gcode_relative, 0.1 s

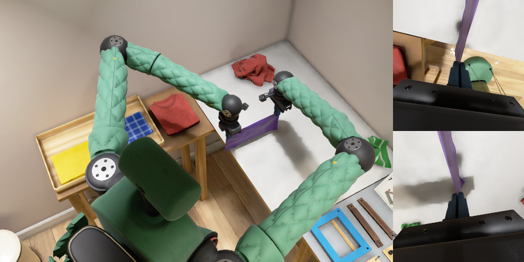R 861 101 137, 1 1 -100, 35 94 2, 2. L 627 187 136, 0 2 -100, -35 -94 -2, 2. Base. Camera -187 -426 1620, 41 40 -82, 67 -74 -4

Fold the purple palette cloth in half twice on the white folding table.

T1 G91 G1 X-2.2 Y-5.2 Z-3.4 A0.7 B-0.1 C-0.2 S1.0
T2 G91 G1 X-2.6 Y-6.4 Z-3.7 A0.5 B-0.2 C-0.1 S0.5
